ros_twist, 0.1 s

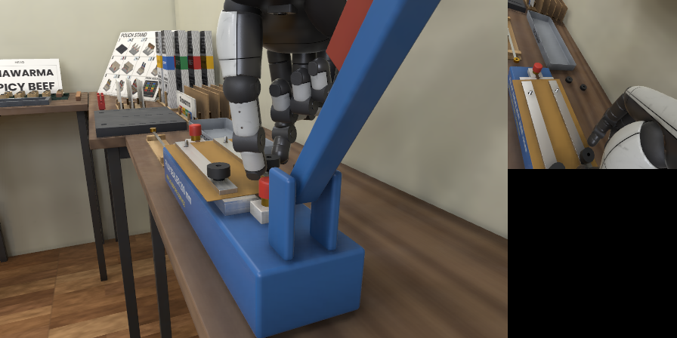R 571 -166 102, -2 0 -100, 78 62 -1, 18, tips 22 39 177, 21 94 178, 9 61 105, -14 57 93, -30 56 84. Base. Camera 411 -507 205, 37 88 -31, 92 -39 0

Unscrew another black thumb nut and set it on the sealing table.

twist: {linear: {x: 0.000, y: 0.000, z: 0.000}, angular: {x: -0.01, y: 0.00, z: -1.30}}
gripper: {position: 0.018}
thumb: {thumb_x: 0.000, thumb_y: 0.000, thumb_z: 0.000}
index: {index_x: 0.000, index_y: 0.000, index_z: 0.000}
middle: {middle_x: 0.000, middle_y: 0.000, middle_z: 0.000}
ring: {ring_x: 0.000, ring_y: 0.000, ring_z: 0.000}
little: {little_x: 0.000, little_y: 0.000, little_z: 0.000}
cmd_vel: {linear: {x: 0.000, y: 0.000}, angular: {z: 0.00}}
